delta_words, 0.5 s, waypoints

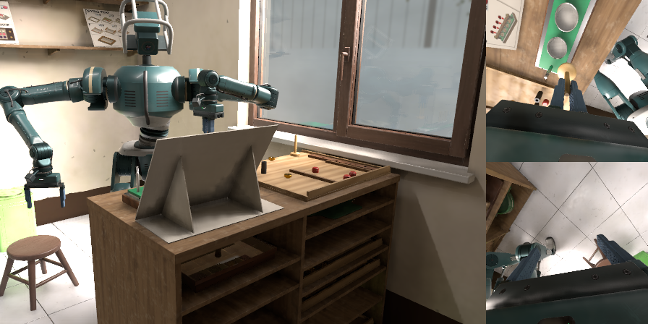R -749 561 1493, 0 100 0, -99 0 -14, 110. L -123 282 1492, 0 100 1, -78 -1 62, 11. Base. Camera 1244, 0 25 97, 100 -2 0

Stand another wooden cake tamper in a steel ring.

R right 0 L left 47 down 4 near 105 tipnear 1 cw 8 close 4 B500500500
